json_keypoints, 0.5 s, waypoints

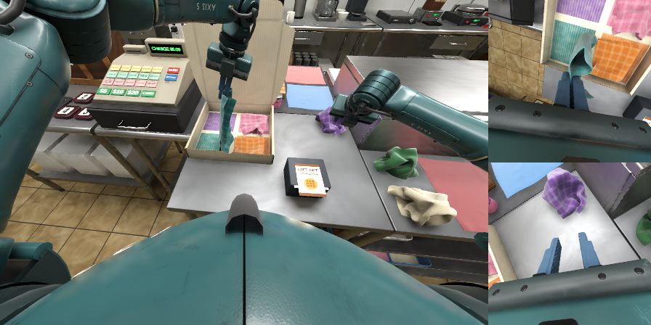R 549 -328 161, 57 -27 -77, -43 -90 0, 30. L 574 65 232, 3 28 -96, -10 -96 -28, 3. Base. Head 0 52. Camera 104 0 497, 62 0 -79, 0 -100 0
{"right": {"points": [480.7, -295.4, 253.5, 560.0, -305.8, 160.6, 538.5, -350.8, 160.7]}, "left": {"points": [571.3, 31.3, 347.3, 573.3, 53.7, 228.9, 575.5, 75.3, 235.2]}, "base": [0.0, 0.0, 0.000], "head": [0.001, 0.908]}

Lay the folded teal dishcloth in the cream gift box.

{"right": {"points": [480.5, -295.3, 253.4, 559.8, -305.6, 160.5, 538.2, -350.7, 160.6]}, "left": {"points": [582.8, 128.7, 244.7, 585.3, 156.2, 127.5, 587.2, 175.1, 133.7]}, "base": [-0.2, 0.0, 0.000], "head": [-0.002, 0.906]}
